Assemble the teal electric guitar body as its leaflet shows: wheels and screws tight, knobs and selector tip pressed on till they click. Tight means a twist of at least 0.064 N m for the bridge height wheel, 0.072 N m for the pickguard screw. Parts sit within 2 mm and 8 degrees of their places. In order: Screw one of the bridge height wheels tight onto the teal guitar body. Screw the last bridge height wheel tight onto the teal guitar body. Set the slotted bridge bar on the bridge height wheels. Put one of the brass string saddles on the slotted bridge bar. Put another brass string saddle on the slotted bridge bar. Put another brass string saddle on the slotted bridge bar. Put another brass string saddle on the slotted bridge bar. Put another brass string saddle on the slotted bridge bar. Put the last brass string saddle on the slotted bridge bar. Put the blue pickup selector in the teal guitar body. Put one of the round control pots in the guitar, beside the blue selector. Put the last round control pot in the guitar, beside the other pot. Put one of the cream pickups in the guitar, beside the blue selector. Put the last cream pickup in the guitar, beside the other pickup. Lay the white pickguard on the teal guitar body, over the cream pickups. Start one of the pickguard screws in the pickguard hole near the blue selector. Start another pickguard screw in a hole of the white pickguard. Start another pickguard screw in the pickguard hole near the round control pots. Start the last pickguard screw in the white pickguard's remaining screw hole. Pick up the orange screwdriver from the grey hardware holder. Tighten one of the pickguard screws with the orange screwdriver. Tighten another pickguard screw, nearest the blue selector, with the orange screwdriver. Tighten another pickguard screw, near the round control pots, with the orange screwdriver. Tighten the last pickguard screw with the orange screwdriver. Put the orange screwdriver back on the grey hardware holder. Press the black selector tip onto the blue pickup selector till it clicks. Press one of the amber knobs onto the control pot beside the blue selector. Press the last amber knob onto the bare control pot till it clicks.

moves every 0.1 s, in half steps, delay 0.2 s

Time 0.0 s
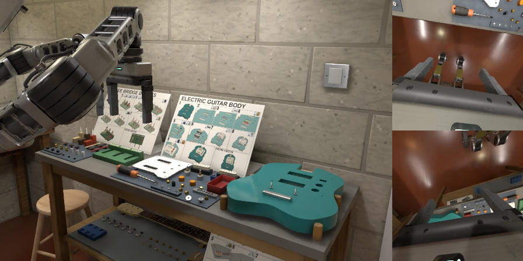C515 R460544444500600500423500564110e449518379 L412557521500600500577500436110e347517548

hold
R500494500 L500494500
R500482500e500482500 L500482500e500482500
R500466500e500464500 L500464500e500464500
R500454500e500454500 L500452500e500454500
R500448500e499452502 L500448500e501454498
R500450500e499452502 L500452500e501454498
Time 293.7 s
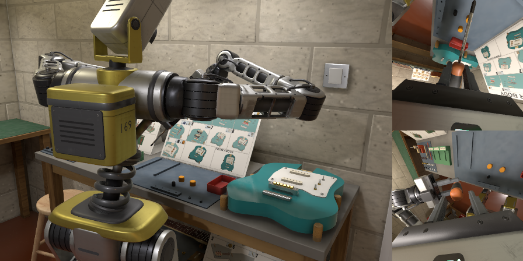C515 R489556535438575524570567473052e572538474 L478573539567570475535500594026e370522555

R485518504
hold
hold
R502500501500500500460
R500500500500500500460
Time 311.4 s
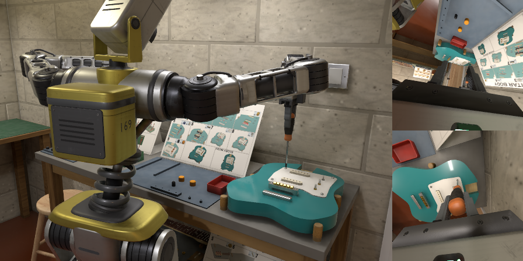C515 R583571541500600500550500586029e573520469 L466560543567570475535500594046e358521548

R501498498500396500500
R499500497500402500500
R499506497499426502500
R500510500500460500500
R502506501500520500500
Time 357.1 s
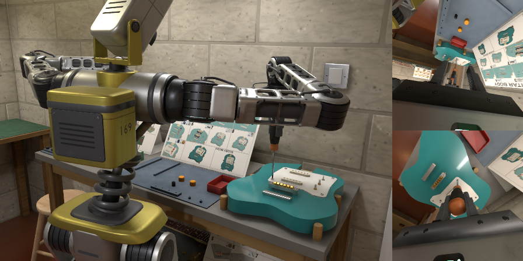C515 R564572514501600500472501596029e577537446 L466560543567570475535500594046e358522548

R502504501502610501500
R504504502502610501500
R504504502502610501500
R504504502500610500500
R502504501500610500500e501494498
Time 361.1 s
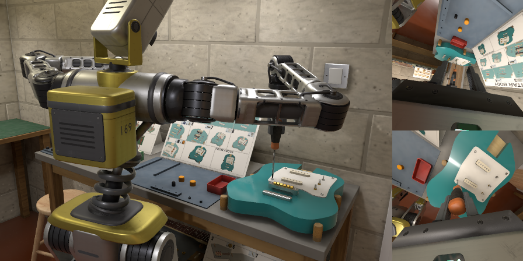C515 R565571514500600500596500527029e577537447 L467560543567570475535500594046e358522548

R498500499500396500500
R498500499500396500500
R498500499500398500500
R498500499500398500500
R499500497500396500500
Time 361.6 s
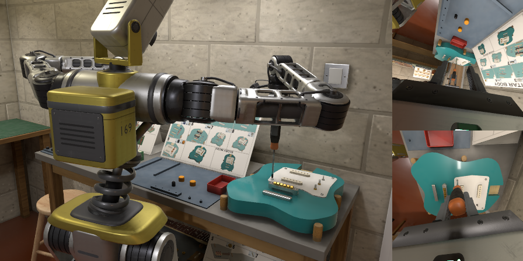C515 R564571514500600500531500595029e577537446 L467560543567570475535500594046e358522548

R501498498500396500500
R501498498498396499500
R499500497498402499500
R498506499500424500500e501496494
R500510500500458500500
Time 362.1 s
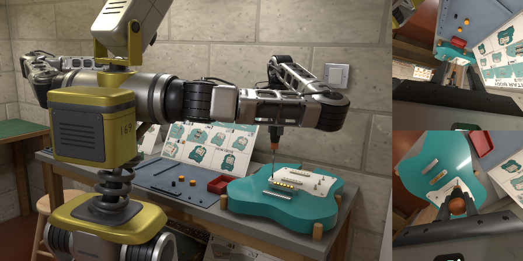C515 R564571514500600500439500579029e577537446 L467560543567570475535500594046e358522548

R500506500500520500500
R499504502500574500500
R499504502500598500500
R501502503500602500500
R501502503502602501500
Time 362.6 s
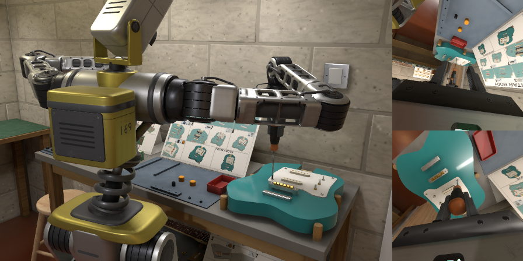C515 R564572514501600500446501584029e577537446 L467560543567570475535500594046e358522548

R502502501502602501500
R502502501500602500500
R501502503500602500500
R501502503500600500500e501494498
R502502501500600500500
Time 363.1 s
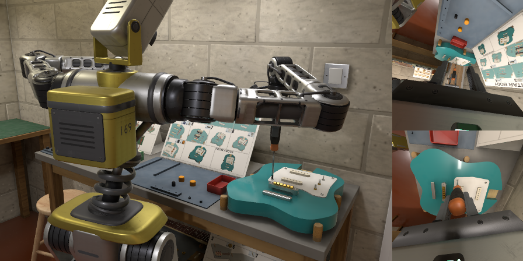C515 R565572514500600499538501592029e577538447 L466560543567570475535500594046e358522548

R502502501503602499500
R502502501501602498500
R502502501500602500500
R503502499500600500500
R503502499501600498500
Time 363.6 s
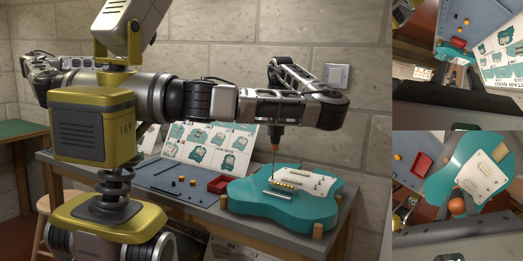C515 R565572514500600499598500522029e577537447 L466560543567570475535500594046e358522548

R501502498501602498500
R501502498501602498500
R503502499501600498500
R503502499500600500500
R501502498500602500500e501496494
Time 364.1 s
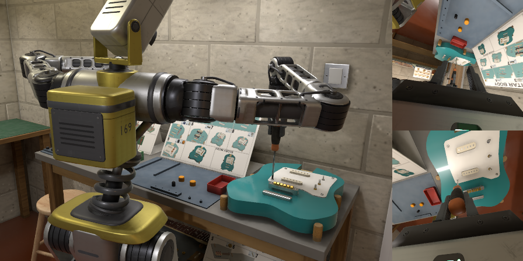C515 R565572514500600500574500433029e577537446 L466560543567570475535500594046e358522548

R501502498501602498500
R500502500499602497500
R500502500498602499500
R501502498500600500500
R499502497501600498500
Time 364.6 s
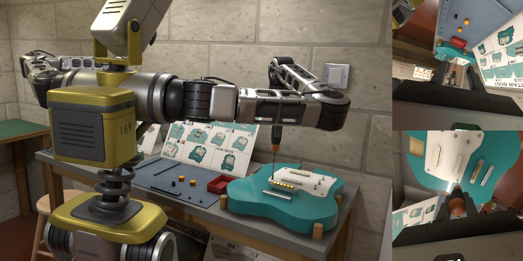C515 R565572514500600500487500401029e577537445 L466560543567570475535500594046e358522548

R498502499499594497500
R500502500498560499500
hold
hold
hold
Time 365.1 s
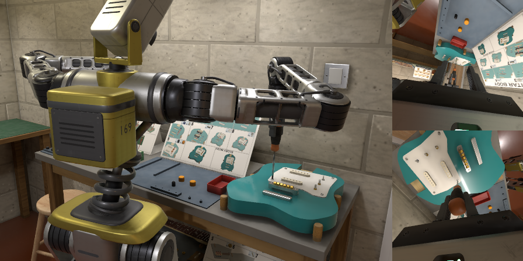C515 R565572514500600500424500435029e577537445 L466560544567570475535500594046e358522548

R500496500500484500500
R500492500500464500500
R502492501500436500500e501492503
R502496501500410500500
R502498501500398500500
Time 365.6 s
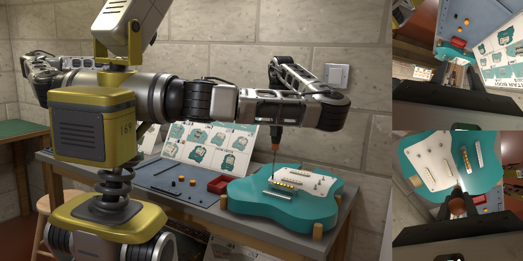C515 R565571513500600500438500422029e577537445 L467560543567570475535500594046e358522548

R502500501500396500500
R501500503500398500500
R499500502500398500500
R499500502500396500500
R499500502502396501500
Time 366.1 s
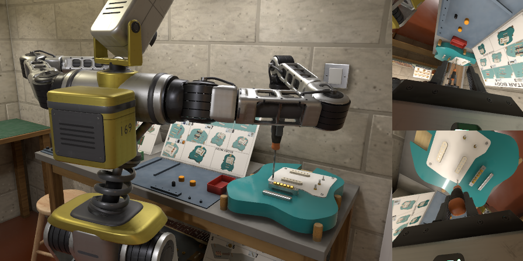C515 R565571514500600500527500404029e577537446 L467560543567570475535500594046e358522548

R499498502502396501500
R500498500500396500500
R499500502500396500500e501496498
R499500502500398500500
R500500500500398500500
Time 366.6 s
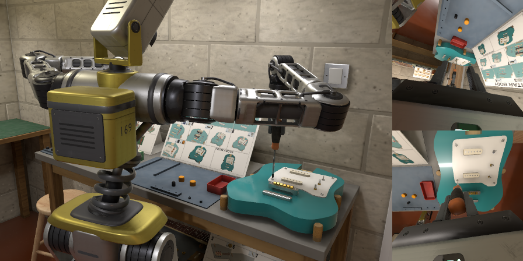C515 R565571514500600500595500470029e577537446 L467560543567570475535500594046e358522548

R498500499500396500500
R497500501500396500500
R497498501500396500500
R498500499500396500500
R498500499500396500500
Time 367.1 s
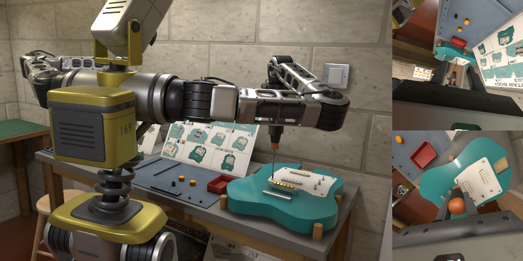C515 R565571514500600500578500562029e577537447 L467560543567570475535500594046e358522548

R498500499500398500500
R498500499500398500500
R501500498500396500500e500494500
R501498498500396500500
R499498497500396500500
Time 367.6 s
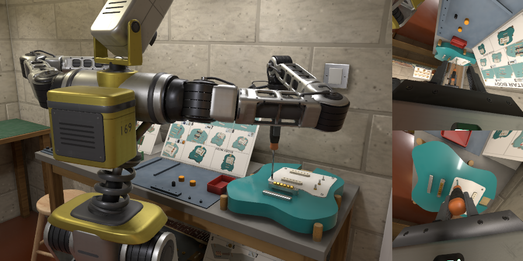C515 R564571514500600500492500600029e577538447 L467560543567570475535500594046e358522548

R499500497500402500500
R501506498500426500500
R500510500500458500500
R499506502498520499500
R499504502500576500500
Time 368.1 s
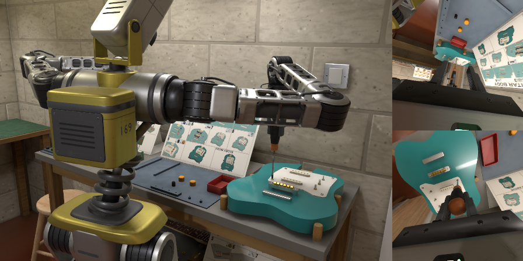C515 R564572514500600500422500562029e577537446 L467560543567570475535500594046e358522548

R499504502500600500500
R501502503500606500500
R501502503500606500500e502492496
R502502501502606501500
R502502501502606501500
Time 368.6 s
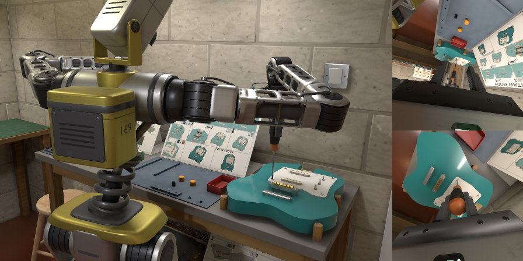C515 R564572514500600499484501599029e577538447 L466560543567570475535500594046e358522548

R501502503500604500500
R501502503500604500500
R502502501500606500500
R502502501503606499500
R502502501503604499500
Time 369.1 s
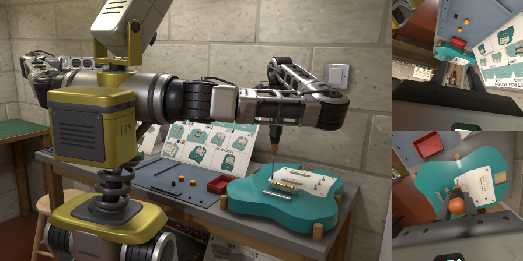C515 R565572514500600499574501567029e577537447 L466560543567570475535500594046e358522548

R502502501500604500500
R502502501500604500500
R503502499501604498500
R501502498501606498500
R501502498501606498500
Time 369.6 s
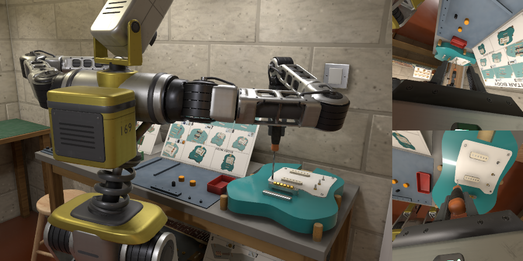C515 R565572514500600499597500475029e577537447 L467560543567570475535500594046e358522548

R501502498501604498500
R503502499500604500500e501496494
R503502499500604500500
R500502500501604498500
R498502499499598497500
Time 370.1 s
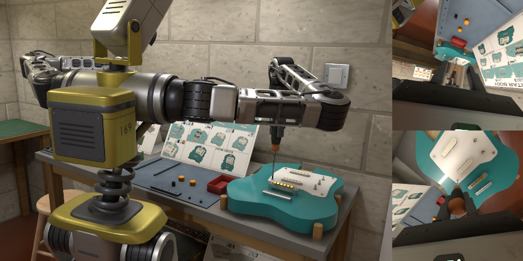C515 R565572514499600500532500405029e577537446 L466560543567570475535500594046e358522548

R500502500498562499500
R503502499500522500500
hold
hold
R500502500499524497500
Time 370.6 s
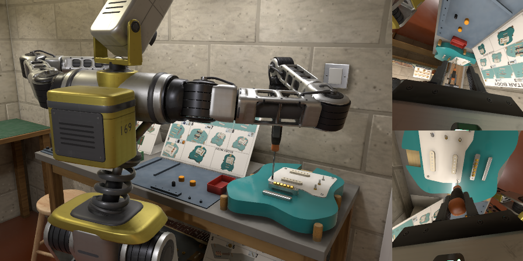C515 R565572514499600500476500403029e577537445 L466560543567570475535500594046e358522548

R500502500499542497500
R500502500498532499500
hold
hold
R501502498500524500500
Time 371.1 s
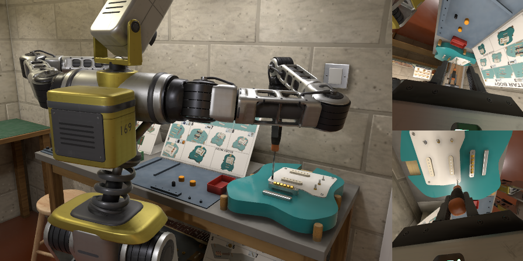C515 R565572514500600500457500410029e577537445 L466560543567570475535500594046e358522548

R501502498500544500500
R501502498500534500500
hold
R500502500
hold
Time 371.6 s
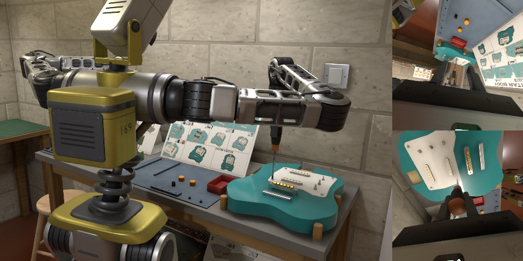C515 R565572513500600501439500421029e577537445 L466560543567570475535500594046e358522548

R500502500498500499500
R500494500498486499500
R503486499500468500500
R506468496500442500500
R514460489500422500500
R540472470500410500500
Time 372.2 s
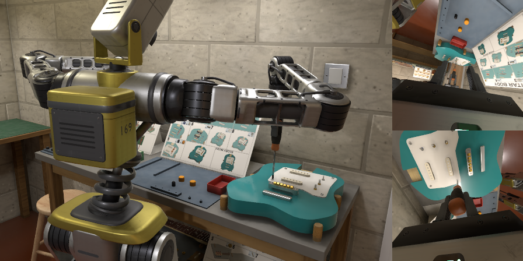C515 R565571513500600500449500414029e577537446 L467560544567570475535500594046e358522548

R568488452500406500500
R581498443500404500500
R581500443501402498500
R579500442501402498500
R579500442500406500500
